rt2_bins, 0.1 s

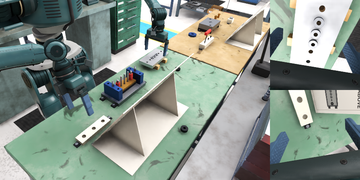R 423 -223 146, 35 0 -94, 94 -1 35, 104. L 337 405 79, 1 0 -100, -100 -4 -1, 110. Base. Camera 858 -526 644, -44 64 -63, 80 60 5

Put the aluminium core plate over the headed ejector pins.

0 128 128 128 128 128 128 14 128 128 122 128 128 128 0 128 128 128
